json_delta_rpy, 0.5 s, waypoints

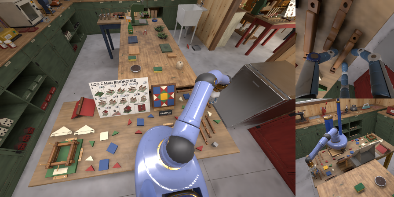R 435 -469 20, 0 0 -100, -1 -100 0, 40, tips 0 -28 146, 24 14 146, -24 14 146. Base. Head -8 55. Camera 12 141 768, 57 -8 -82, -14 -99 0

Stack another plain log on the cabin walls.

{"arm": {"position": {"x": 0.0, "y": 0.0, "z": -4.0}, "rotation": {"roll": -0.1, "pitch": -0.1, "yaw": 0.8}, "grip": 0.26, "thumb": {"thumb_x": 0.0, "thumb_y": 3.0, "thumb_z": 0.0}, "index": {"index_x": -2.0, "index_y": -1.0, "index_z": 0.0}, "middle": {"middle_x": 1.0, "middle_y": -1.0, "middle_z": 0.0}}, "base": {"forward": 0.5, "left": -0.4, "turn_left": 0.0}, "head": {"pan": -0.1, "tilt": -0.1}}
